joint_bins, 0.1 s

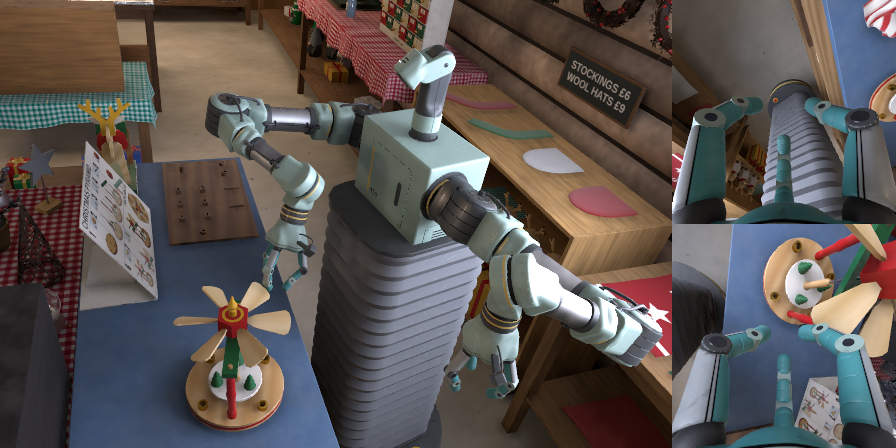R joints 99 14 -99 128 -138 90 -64, 403 45 220, 34 23 -91, 87 -44 21, 37, tips 0 -26 146, 24 14 147, -23 13 147. L joints 111 104 -81 127 -141 155 -46, 223 495 309, 1 -1 -100, 99 -11 1, 55, tips 0 36 147, 31 -18 147, -30 -18 147. Torso joints 458. Base. Camera 798 874 1066, -44 -68 -59, -87 48 10

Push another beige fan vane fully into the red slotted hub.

124 137 133 130 130 128 129 65 128 128 128 128 128 128 128 128 128 128 128 129 128 128 129 128 98 128 128 128 128 128 128 128 128 128 128 128 128 128
